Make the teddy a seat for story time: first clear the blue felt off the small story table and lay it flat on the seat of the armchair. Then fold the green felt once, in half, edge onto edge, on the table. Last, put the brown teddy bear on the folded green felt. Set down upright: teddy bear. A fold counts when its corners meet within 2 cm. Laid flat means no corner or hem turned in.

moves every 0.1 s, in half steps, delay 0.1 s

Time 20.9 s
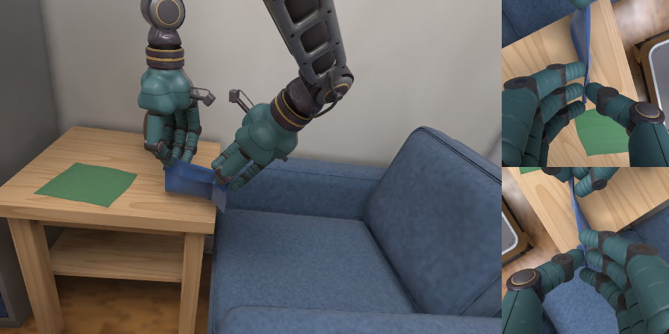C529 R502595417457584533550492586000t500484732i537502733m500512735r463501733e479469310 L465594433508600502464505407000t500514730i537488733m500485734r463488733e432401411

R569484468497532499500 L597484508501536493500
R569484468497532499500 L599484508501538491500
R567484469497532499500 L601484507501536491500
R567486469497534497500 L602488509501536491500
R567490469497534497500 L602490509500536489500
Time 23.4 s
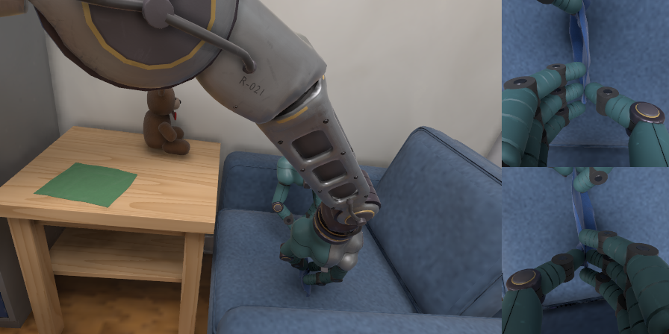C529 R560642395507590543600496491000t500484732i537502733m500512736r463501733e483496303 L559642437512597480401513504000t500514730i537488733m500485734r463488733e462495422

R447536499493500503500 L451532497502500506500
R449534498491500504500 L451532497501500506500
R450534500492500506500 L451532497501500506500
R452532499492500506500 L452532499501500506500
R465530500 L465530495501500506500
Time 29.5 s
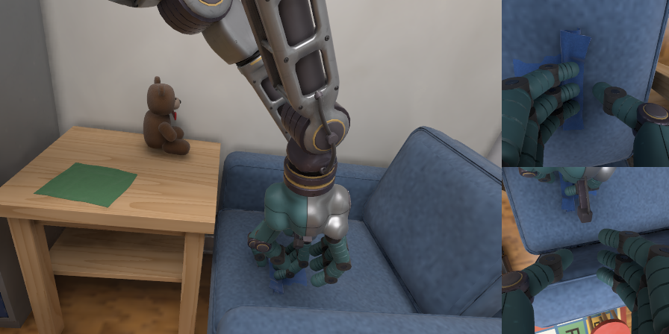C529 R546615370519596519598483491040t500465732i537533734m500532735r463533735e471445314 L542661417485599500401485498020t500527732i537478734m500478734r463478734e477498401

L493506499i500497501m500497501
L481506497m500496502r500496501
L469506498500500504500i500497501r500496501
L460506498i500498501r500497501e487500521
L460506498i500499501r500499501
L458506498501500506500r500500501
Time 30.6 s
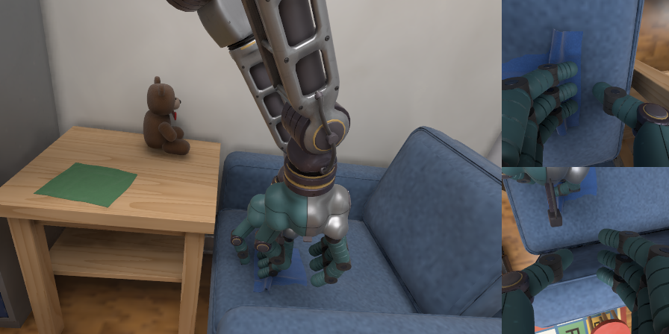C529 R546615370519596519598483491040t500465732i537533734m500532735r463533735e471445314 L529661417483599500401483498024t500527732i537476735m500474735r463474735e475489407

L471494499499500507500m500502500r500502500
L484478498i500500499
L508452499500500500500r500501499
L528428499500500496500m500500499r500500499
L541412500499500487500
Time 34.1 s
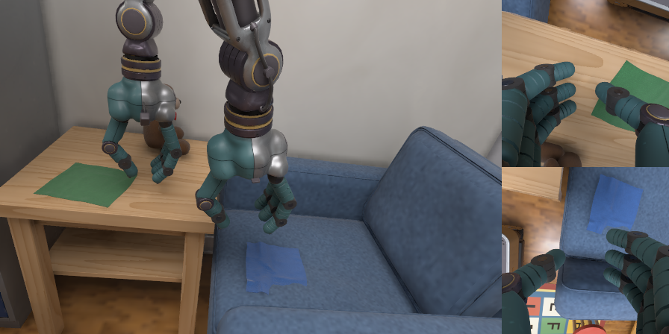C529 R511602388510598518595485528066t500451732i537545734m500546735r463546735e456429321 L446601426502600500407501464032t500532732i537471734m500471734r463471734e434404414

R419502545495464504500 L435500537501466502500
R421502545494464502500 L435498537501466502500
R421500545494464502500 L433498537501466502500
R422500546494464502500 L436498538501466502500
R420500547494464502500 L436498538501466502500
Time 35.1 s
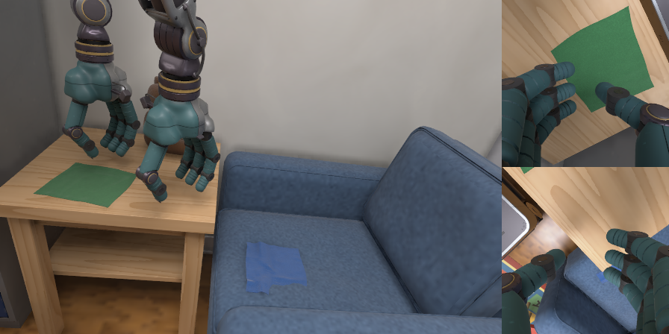C529 R469603412499600508556494582066t500451732i537545734m500546735r463546735e439432337 L410601447500600500446500416032t500532732i537471734m500471734r463471734e404404430

R419500545495464498500 L435498537501466502500
R419500545495464498500 L435498537501466502500
R418500546495464498500e442532542 L438496538500466500500
R423500544495466498500e443534540 L440498537502468499500
R430500541497470499500e448534535 L444496533502470499500
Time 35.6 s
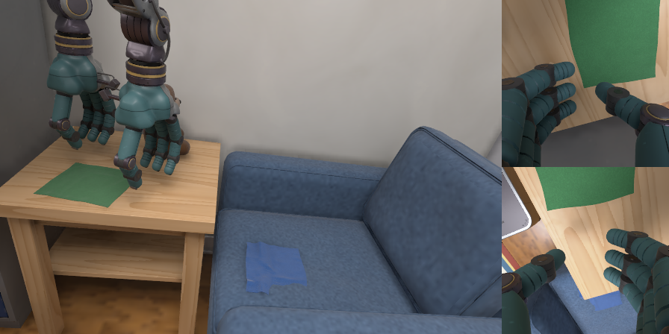C529 R447604425499600502526498597066t500451732i537545734m500546735r463546735e426436346 L393601457500600499475499403032t500532732i537471734m500471734r463471734e387404435

R449502528499478498500e462530527 L459498522500478500500
R467498519500484500500e475522517 L472498516500486500500
R483498507e488518512 L487498506501492502500
R496498502e494516507
Re498514505
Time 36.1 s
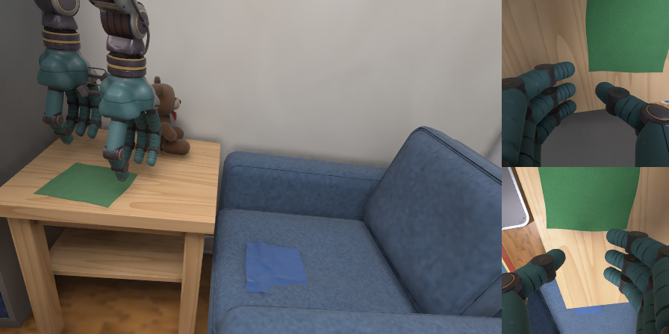C529 R436604430500600499510501599066t500451732i537545734m500546735r463546735e417439350 L385601462500600499490499400032t500532732i537471734m500471734r463471734e377405436

hold
L502498499
R501500497500500500500
L504498498
L504498498
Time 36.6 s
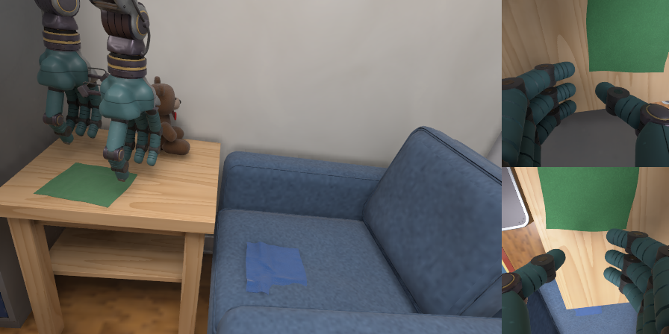C529 R436604430500600500510500599066t500451732i537545734m500546735r463546735e418439350 L384601462500600500490500401032t500532732i537471734m500471734r463471734e377405436

L504498498
hold
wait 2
R492508508500504500500
R479518518500508500500
R466532528500510500500
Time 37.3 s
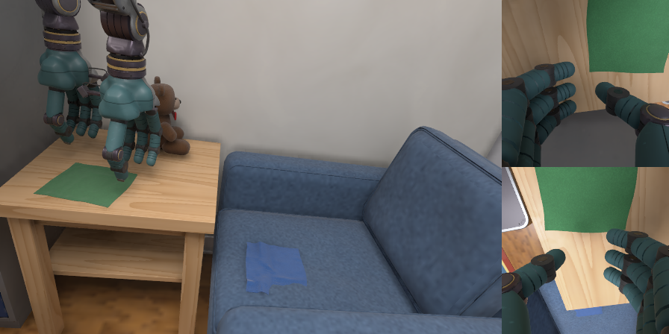C529 R435605432500600500512500599066t500451732i537545734m500546735r463546735e417440351 L385601462500600500490500401032t500532732i537471734m500471734r463471734e378405436

R461540532502512499500
R468544527502510499500
R481540517502508499500
R493532505
R500524500
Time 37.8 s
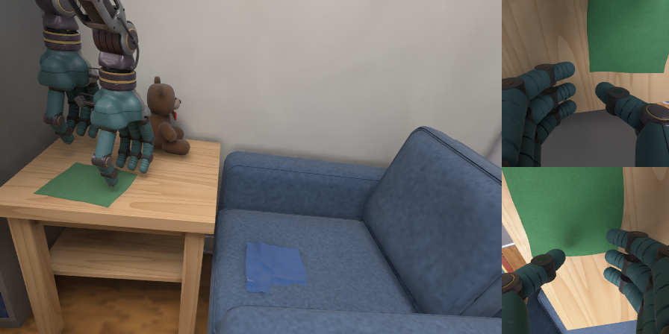C529 R428616438500600499521501598066t500451732i537545734m500546735r463546735e410452356 L385601462500600500490500401032t500532732i537471734m500471734r463471734e378405436

R503518497
R501516497 L504498498
R501516497
R501514497e508530503
Re508526503 L501498497
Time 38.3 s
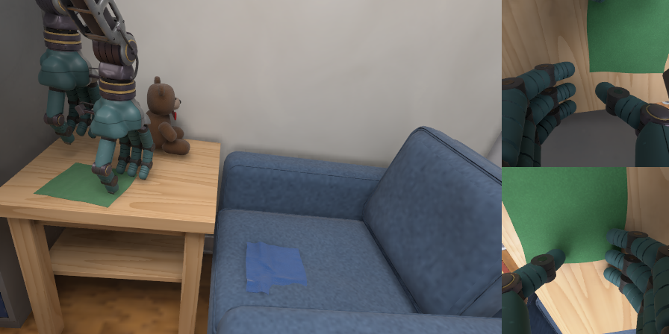C529 R428621438500600500521500598066t500451732i537545734m500545734r463546735e411457357 L385601462500600500490500401032t500532732i537471734m500471734r463471734e378405436

R503506497
hold
Rt500501500
R504506498i500501501
R519506503
R536504508
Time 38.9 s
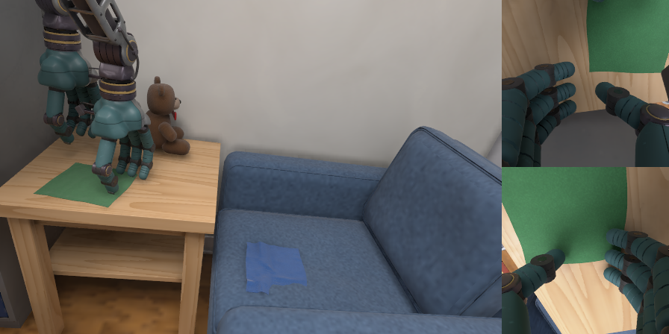C529 R428621438500600500521500598066t500451732i537545734m500545734r463546735e412457357 L385601462500600500490500401032t500532732i537471734m500471734r463471734e378405436

R553506512i500502501
R556504515m500501501
R558504514i500503501
R558504514t500501499m500502500
R558504514t500501499i500503500m500502500
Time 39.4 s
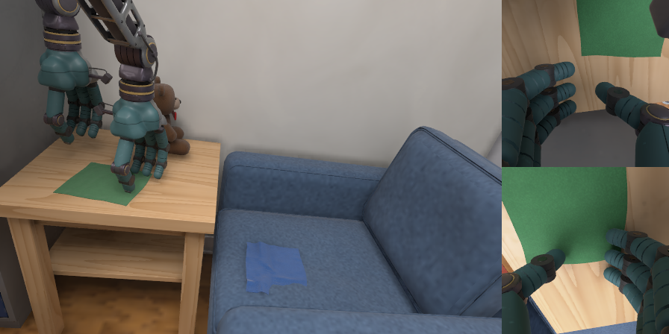C529 R439621443499600500521500598065t500451732i537545735m500545735r463546735e419464356 L385601462500600500490500401032t500532732i537471734m500471734r463471734e378405436

R558504514
R558504514
R558504512t500499501m500502501
R548504510
R537504506t500502501i500499501m500499501r500497500
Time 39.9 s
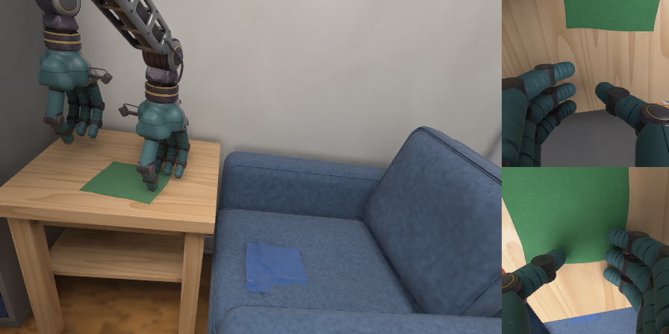C529 R453621447499600500521500598065t500452731i537546734m500546734r463546735e425476355 L385601462500600500490500401032t500532732i537471734m500471734r463471734e378405436

R520504500t500508500i500492500m500492500r500491500
R507504497t500501500i500499500m500499500r500499500
Rt500504499i500498499m500498499r500498499
R500504496500502500500t500507498i500497499m500496499r500497499
Rt500509498i500495499r500495499
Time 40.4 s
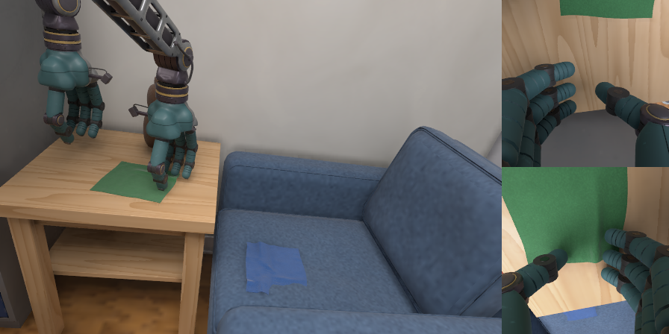C529 R458621449500600500521500598058t500456732i537543734m500542734r463542735e426481354 L385601462500600500490500401032t500532732i537471734m500471734r463471734e378405436

Rm500496500
Rm500497500
Rt500504500i500497500m500497500r500497500
Rm500497500
Rt500503500i500497500m500497500r500497500
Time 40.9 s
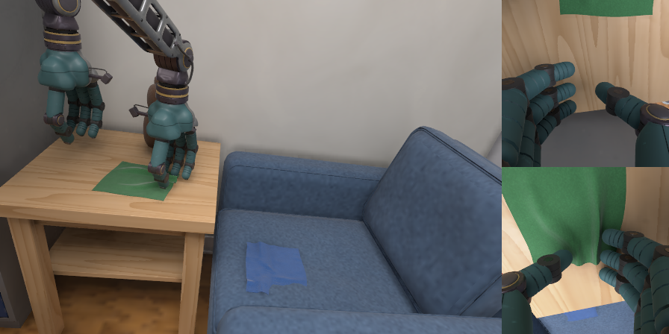C529 R458621449500600500522500598045t500464730i537538733m500537733r463537734e427482354 L385601462500600500490500401032t500532732i537471734m500471734r463471734e378405436

Rt500503500i500497500m500497500r500497500
Rt500503500m500497500
Ri500497500r500498500
Rt500502500m500498500r500498500
hold
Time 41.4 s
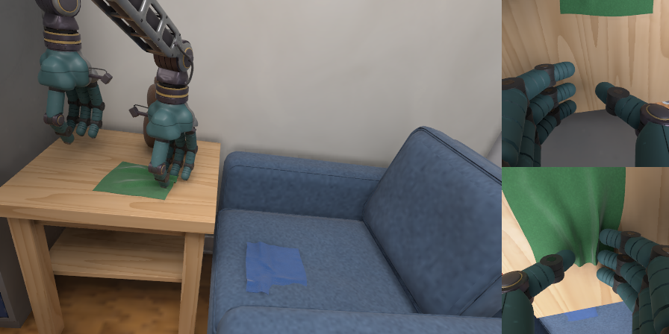C529 R458621449500600500522500598036t500468730i537534733m500533733r463533734e427482354 L385601462500600500490500401032t500532732i537471734m500471734r463471734e378405436

Rt500500501i500499501m500499501
Rt500498501i500500501
Rm500500501r500501501
Rt500494501i500504501m500504501r500504501
Rt500487502i500510501m500510501r500510501
Rt500484502i500513501m500514501r500514501
Rt500485501i500512500m500513500r500512500
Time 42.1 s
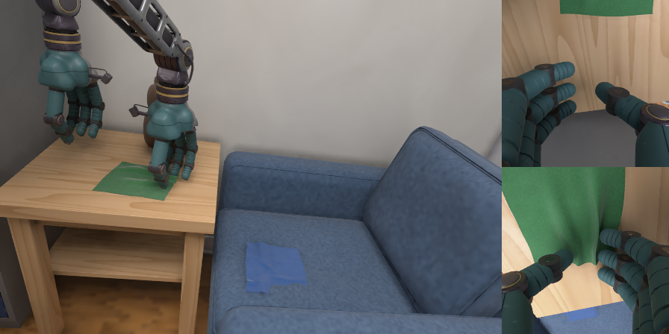C529 R458621449500600500522500598046t500463731i537538734m500536734r463537735e427481354 L385601462500600500490500401032t500532732i537471734m500471734r463471734e378405436

Rt500487500i500509500m500511500
Rt500490500i500506500
Rt500492501i500505501m500505501
hold
Rt500501500i500501500m500501500r500499500
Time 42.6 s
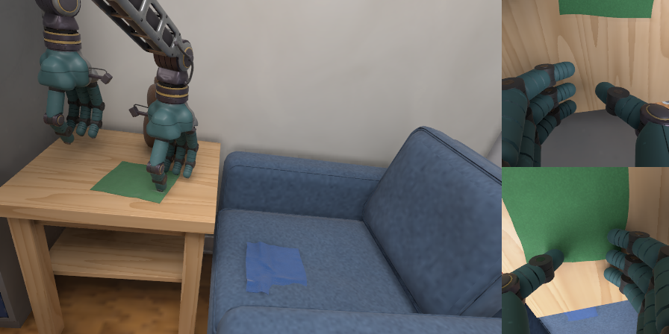C529 R458621449500600500522500598071t500448732i537548734m500548734r463547734e427482354 L385601462500600500490500401032t500532732i537471734m500471734r463471734e378405436

Rt500506499i500497500m500498500r500497500
Rt500509499i500496500m500496500r500496500
R499500494t500508499
R499488494t500506500i500496500m500496500r500497500
R499478494t500505500i500496500m500496500r500496500
R499476492t500505500i500495500m500496500r500496500
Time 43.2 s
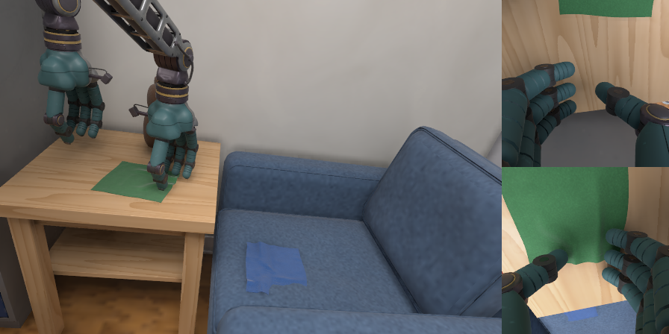C529 R458621449499600500522500598059t500457731i537544734m500544734r463543734e427480354 L385601462500600500490500401032t500532732i537471734m500471734r463471734e378405436

R498484486t500505499i500495499m500496499r500495499
R498492481500500500500t500502501i500497500m500497500r500496500
R498496481t500502502i500496501m500497501r500496501
R497496484t500502501i500497501m500497501r500497501
R497498484t500503500i500496500m500496500r500496500
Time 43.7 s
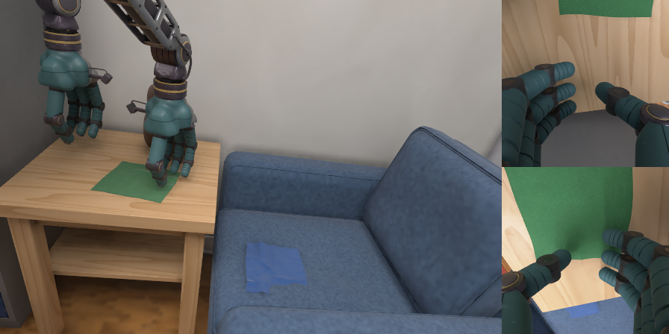C529 R458618446500600501522500598049t500461731i537538734m500539734r463537734e427472354 L385601462500600500490500401032t500532732i537471734m500471734r463471734e378405436

R497496484i500496500m500495500
R497496484i500499500m500499500r500499500
Rt500505499i500498500m500499500r500498500
Rt500500501i500499500r500499500
Rt500503500i500498500m500498500r500498500
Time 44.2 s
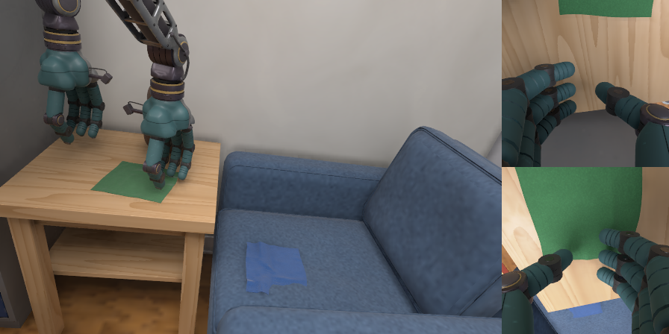C529 R457617443500600500522500598042t500464731i537534735m500535734r463533735e428468353 L385601462500600500490500401032t500532732i537471734m500471734r463471734e378405436

Rt500499501i500499500r500501500
R501500497r500501500
R501508497r500501500
R501516497t500499500
R501520497
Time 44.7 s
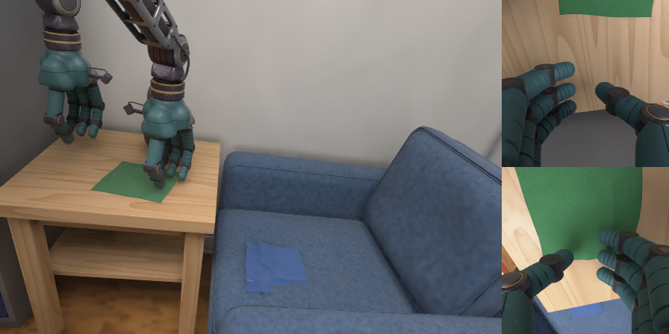C529 R457618443500600500522500598040t500465732i537533734m500533734r463533735e428469353 L385601462500600500490500401032t500532732i537471734m500471734r463471734e378405436

R501518497
R501508497
hold
hold
R501498497
R501492497
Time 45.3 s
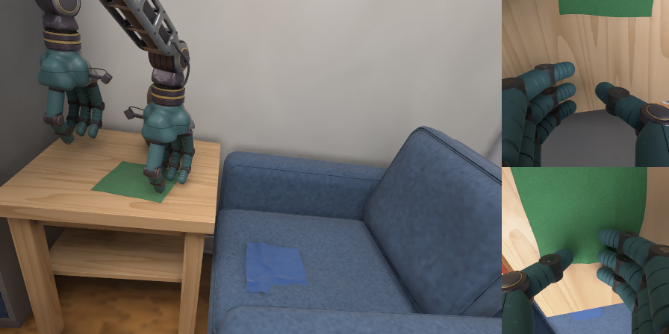C529 R457621443500600500522500598040t500465732i537532734m500533734r463533735e428472353 L385601462500600500490500401032t500532732i537471734m500471734r463471734e378405436

R503490501
R502492504
R502498504
R500504500
R502506499
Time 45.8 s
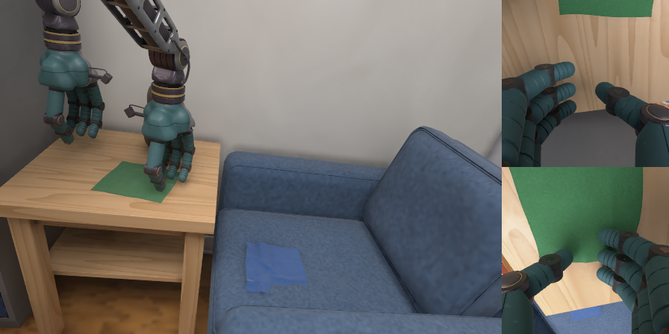C529 R457620444500600500522500598040t500465732i537533734m500533734r463533735e428472353 L385601462500600500490500401032t500532732i537471734m500471734r463471734e378405436

R501508497
hold
hold
Rt500505500i500495500m500496500r500495500
hold
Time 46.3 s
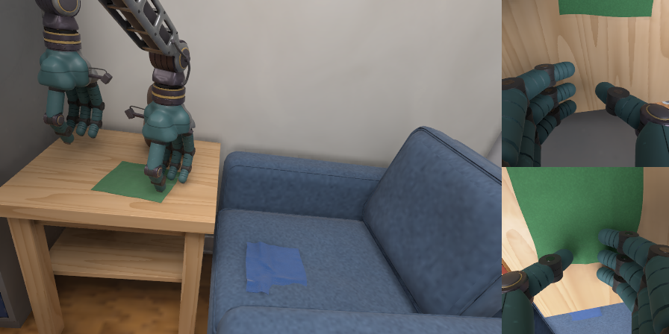C529 R457621444500600500522500598040t500465732i537532734m500533734r463533735e427474354 L385601462500600500490500401032t500532732i537471734m500471734r463471734e378405436

Ri500495500m500496500r500495500
Rt500505500i500495500m500496500r500495500
Rt500504500i500495500m500496500r500495500
Rt500504500i500495500m500496500r500495500
Rt500504500i500495500m500496500r500495500
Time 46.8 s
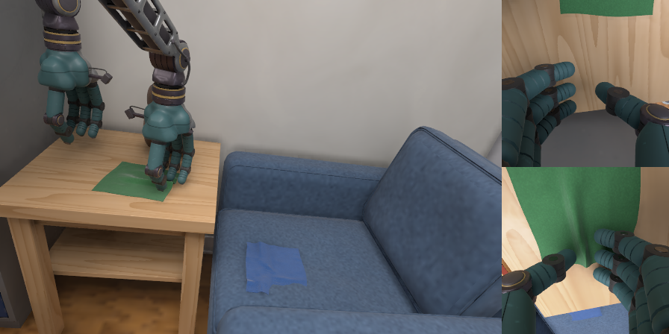C529 R457621444500600500522500598028t500471732i537525734m500527734r463526735e427474354 L385601462500600500490500401032t500532732i537471734m500471734r463471734e378405436

Rt500504500i500495500m500496500r500495500
Rt500504500i500495500m500496500r500495500
Rt500504500i500495500m500496500r500495500
Ri500495500m500496500r500495500
Rt500503501i500495500m500496500r500495500
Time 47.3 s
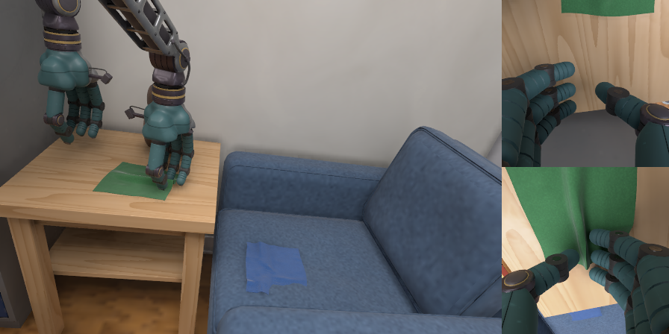C529 R457621444500600500522500598017t500476731i537518734m500521734r463518735e427474354 L385601462500600500490500401032t500532732i537471734m500471734r463471734e378405436

Rt500503501i500495500m500496500r500495500
Rt500504500i500495500m500496500r500495500
Rt500505500i500495500m500496500r500495500
Rt500505500i500495500m500496500r500495500
Ri500495500m500496500r500495500
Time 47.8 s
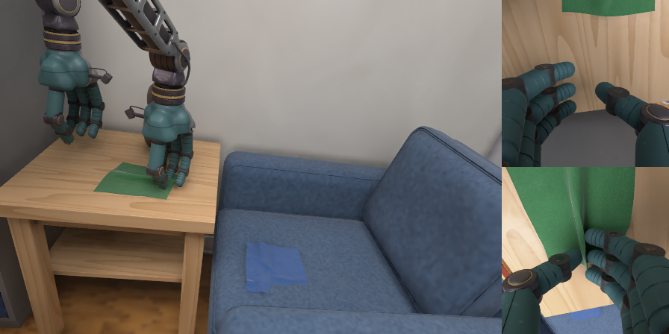C529 R457621444500600500522500598007t500481731i537511734m500516734r463511735e427474354 L385601462500600500490500401032t500532732i537471734m500471734r463471734e378405436

Rt500504500i500495500m500496500r500495500
Rt500504500m500496500
Rt500504500m500495500
Rt500499500m500494500
Rt500502499i500499500m500498499r500499499
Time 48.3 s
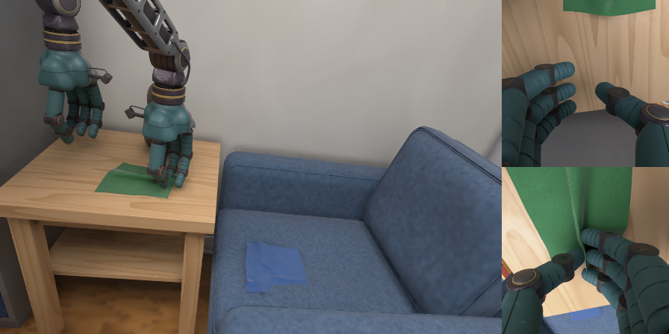C529 R457621444500600500522500598000t500484732i537505735m500512736r463505735e427473354 L385601462500600500490500401032t500532732i537471734m500471734r463471734e378405436

Rt500505498i500498499m500497498r500498499
Rt500509497i500497499m500496498r500497499
Rm500495498r500497499
Ri500498499
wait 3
R500494496503498501500 L506498493
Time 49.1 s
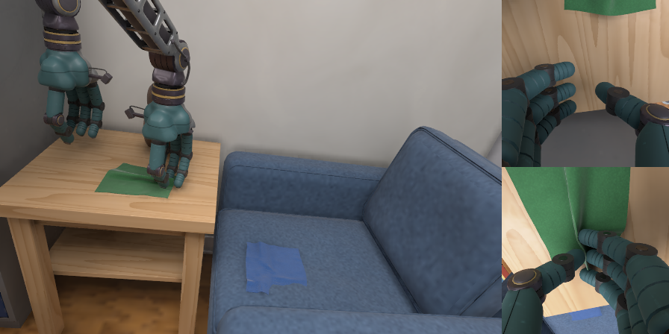C529 R457621444500600500522500598000t500485732i537502733m500513735r463501733e427473354 L385601462500600500490500401032t500532732i537471734m500471734r463471734e378405436

R502486495505498507500 L512498486
R506484493511496515500 L525498472
R509488492514494522500 L536498456
R509492492519494529500 L543498449
R510494493520494531500 L545498444
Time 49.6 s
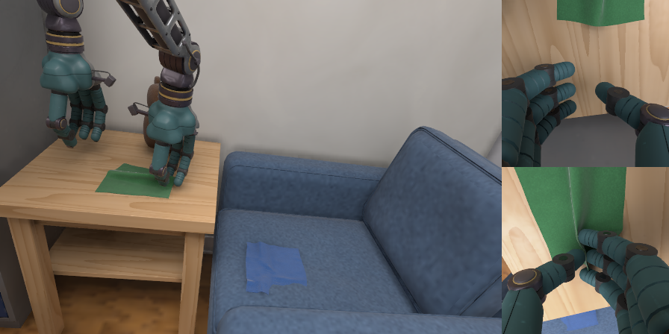C529 R457619444489599507518495598000t500485732i537502733m500513735r463501733e435469349 L390601456500600500490500401032t500532732i537471734m500471734r463471734e383404435

R509494492520494531500 L546498445
R508496492520494531500 L544498446
R510496493520494531500 L544500446
R510496493519494529500 L543500447
R508496494517494523500 L535498459
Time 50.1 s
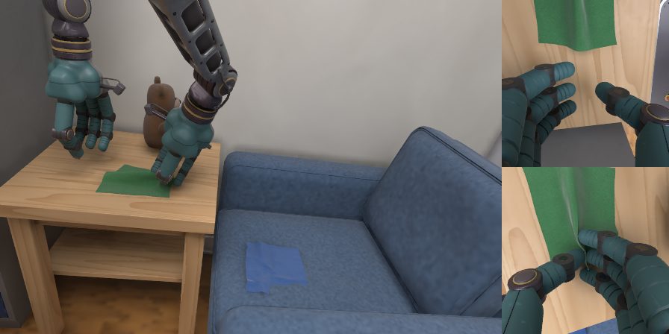C529 R458617444464591522515483597000t500485732i537502733m500513735r463501733e456476336 L401601442500600500490500400032t500532732i537471734m500471734r463471735e399403431

R502498495512496519500 L524498470
R501496497 L514498483
hold
hold
hold
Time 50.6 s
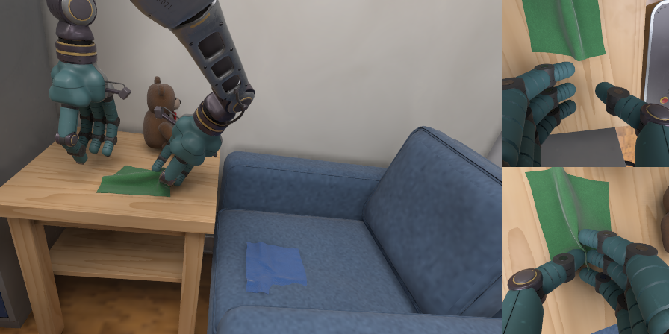C529 R458617443454585527515477596000t500486732i537502733m500513735r463501733e463484330 L406601437500600500490500401032t500532732i537471734m500471734r463471735e407403428

hold
R501498497
L512504502t500503500i500497500m500497500r500497500
L528512510
L549522518
L568530527
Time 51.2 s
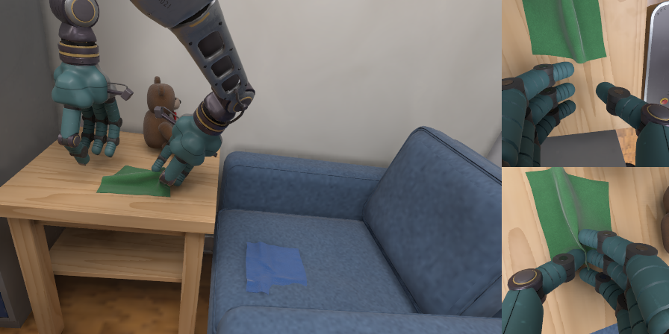C529 R458617443454585527515477596000t500486732i537502733m500513735r463501733e463484330 L408602438500600500490500400036t500533732i537469734m500469734r463470735e408404429

L573538528
L562544523
R501498497501500502500 L540544513502502499500
L518538506
L504528500
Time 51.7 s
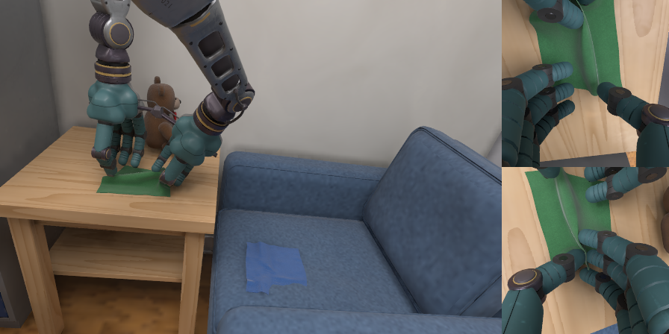C529 R458617443454585527515477596000t500486732i537502733m500513735r463501733e463484330 L423613445499600499490498401038t500534732i537468734m500468734r463469735e419415433

L498522496
L499518498
L501518497
L501512497
L501504497
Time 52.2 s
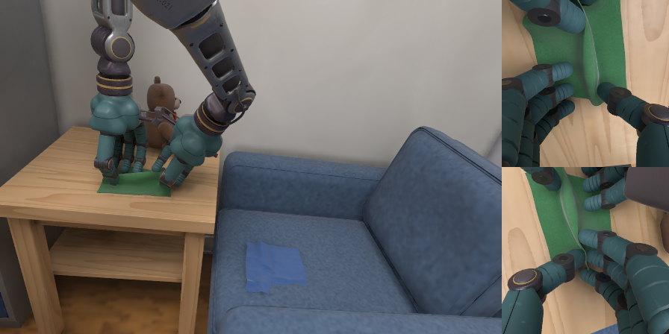C529 R458617443454584527515477596000t500486732i537502733m500513735r463501733e463484330 L423620445500600499489499401038t500534732i537468734m500468734r463469735e422421435

L502504499
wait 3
Lt500500501m500499501
L502504499
L502508499
L502510499
hold
